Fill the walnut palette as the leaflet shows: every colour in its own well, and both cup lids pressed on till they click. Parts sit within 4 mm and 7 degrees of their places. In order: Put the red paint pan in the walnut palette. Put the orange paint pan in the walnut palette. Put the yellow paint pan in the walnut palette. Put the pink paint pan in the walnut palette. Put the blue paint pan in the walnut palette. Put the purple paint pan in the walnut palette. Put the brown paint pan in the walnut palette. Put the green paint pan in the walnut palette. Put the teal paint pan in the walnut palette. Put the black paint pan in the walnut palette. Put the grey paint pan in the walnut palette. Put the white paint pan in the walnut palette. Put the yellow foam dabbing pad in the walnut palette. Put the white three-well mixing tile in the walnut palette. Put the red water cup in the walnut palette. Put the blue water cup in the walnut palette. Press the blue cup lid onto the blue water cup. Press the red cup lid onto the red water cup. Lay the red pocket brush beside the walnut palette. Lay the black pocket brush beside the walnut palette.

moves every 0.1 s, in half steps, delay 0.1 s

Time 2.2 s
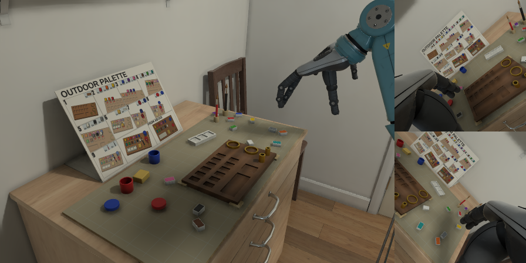C527 R611569491500600500410500544096t515488623i521606624m504606625e689565488 L565566414500600500590500456096t515512623i521394624m504394625e606572360

hold
Lm500502500
Li498500500m500519499
Li496500500m500544485
Li495500500m501555462
Lm502541456
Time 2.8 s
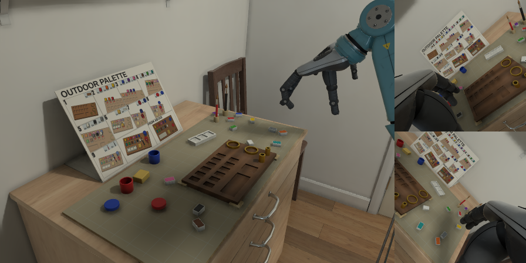C527 R611569491500600500410500544096t515488623i521606624m504606625e689565488 L565566414500600500590500456086t515512623i518395624m504428617e606572360

Li498500500m502518469
Lm501504487
Lm500501494
Lm500500495
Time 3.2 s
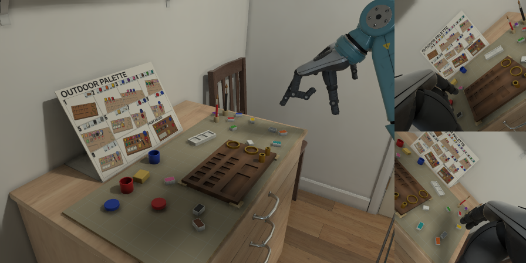C527 R611569491500600500410500544096t515488623i521606624m504606625e689565488 L565566414500600500590500456072t515512623i516395624m506456579e606572360

Rm500498500
Ri498500500m500481499
Ri496500500m500456485
Ri495500500m501445462
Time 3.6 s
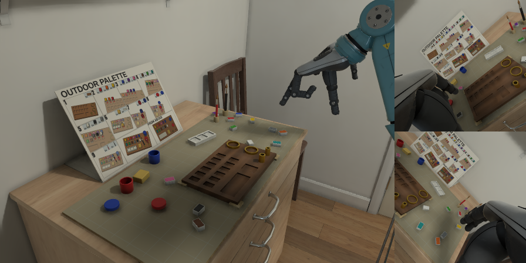C527 R611569491500600500410500544096t515488623i520606624m504594625e689565488 L565566414500600500590500456072t515512623i516394624m506456574e606572360

Rm502459456
Ri498500500
Rm501496487
Rm501499493
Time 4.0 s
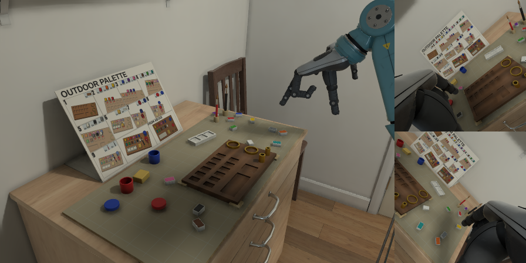C527 R611569491500600500410500544072t515488623i516604624m506544580e689565488 L565566414500600500590500456072t515512623i516394624m506456574e606572360

hold
B504501498
B515504495
B529507490
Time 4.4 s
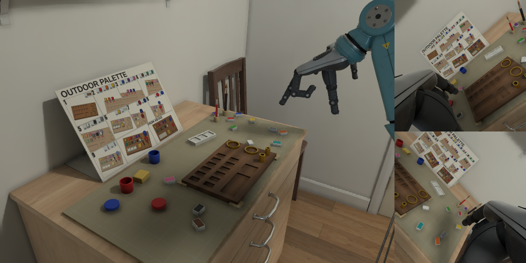C527 R610568491500600500410500544072t515488623i516605624m507543575e689565488 L564566415500600500590500456072t515512623i516394624m506456574e605572360

B542509485
B551511482
B555512481
B554512481
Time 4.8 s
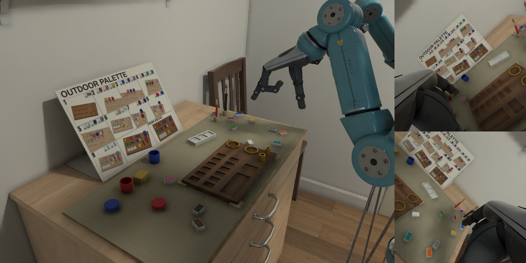C527 R595569498500600500412500548072t515488623i516605624m507543575e676565491 L545566425500600500588500452072t515512623i516394624m506456574e587572367

B549511482
B540509485
B528506489
B514503495
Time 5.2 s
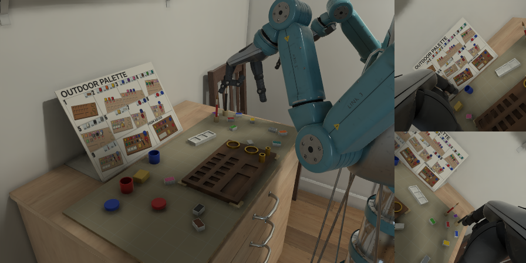C527 R580569507500600500415500553072t515488623i516605624m507543575e660565495 L527566436500600500585500447072t515512623i516394624m506456574e564572377

hold
hold
hold
hold
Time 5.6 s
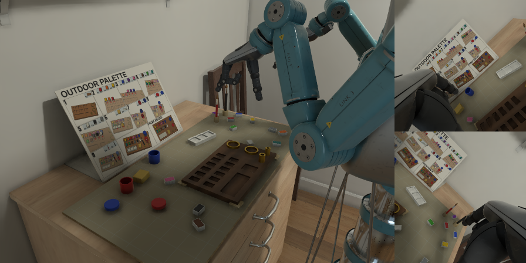C527 R580568507500600500415500553072t515488623i516605624m507543575e658565496 L526566436500600500585500447072t515512623i516394624m506456574e560572378

hold
hold
hold
hold
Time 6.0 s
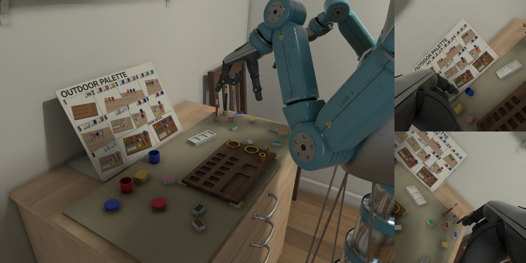C527 R580569508500600500415500553072t515488623i516605624m507543575e658565496 L526566437500600500585500447072t515512623i516394624m506456574e561572378

hold
R500504500 L500504500
R500514500e503510506 L500514500e492514497
R500530500e503524508 L500530500e493530501
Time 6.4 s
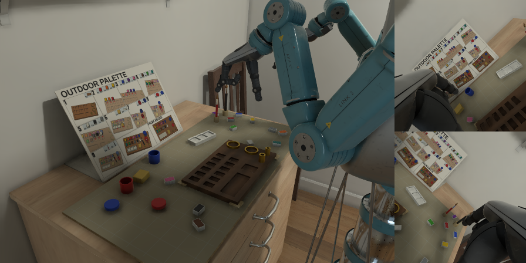C527 R580569508500600500415500553072t515488623i516605624m507543575e658565496 L526567437500600500585500447072t515512623i516394624m506456574e561572378

R499542501e503536508 L499544501e501544504
R499552501e507540504 L499552501e513550504
R500554500e508540503 L500554500e516550504
R501550499e506540503 L500554500499500499500e511548503
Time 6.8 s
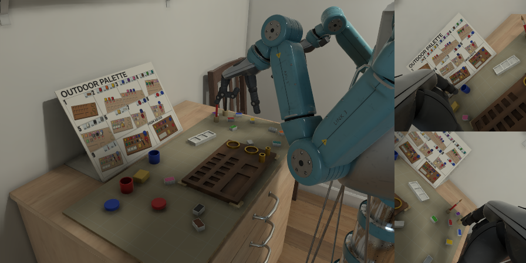C527 R579579508500600500415500553072t515488623i516605624m507543575e659571497 L525577437500600500585500447072t515512623i516394624m506456574e561580378

R500546500e503540506 L499552501e503546503
R499544501e501536510 L496550501499500499500e497546503
R499546501499500499500e503534514 L496552501497500497500e499546501
R499546501e500534511 L499552501499500496500e499544501
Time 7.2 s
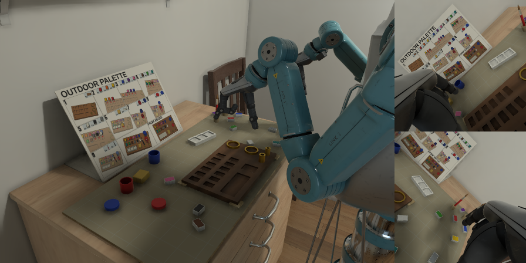C527 R579589508500600500415500553072t515488623i516605624m507543575e660580499 L525588437501600499585498447072t515512623i516394624m506456574e562591379

R497548503497500497500e499538507 L499552501e499546501
R497548503e494542506 L496550501499500499500e497546503
R497552503499500496500e496544504 L496554501497500497500e497546503
R499550501e496542504 L497550503e496544504
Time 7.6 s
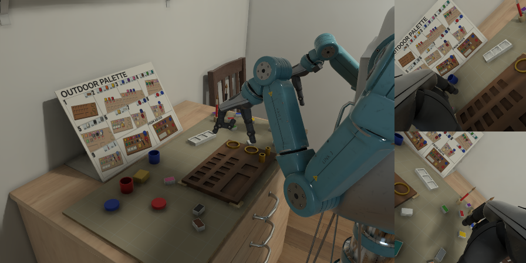C527 R579599508502600498415503553072t515488623i516605624m507543575e660588500 L525599437503600498585496447072t515512623i516394624m506456574e562601379

R499538501e492540508 L499538501499500499500e492542508
R500520500499500499500e492524506 L500518500499500499500e493524510
L500506500
R499498499
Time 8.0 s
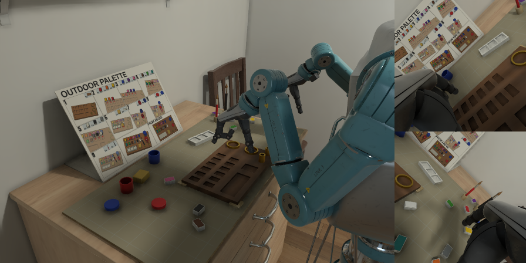C527 R579606508504600498415504553072t515488623i516605624m507543575e659596502 L524605437505600496585494447072t515512623i516394624m506456574e561609381

hold
hold
hold
R480510517500504500500t500504501i500497501 L472506494500488500500t500496501i500503501e473498490
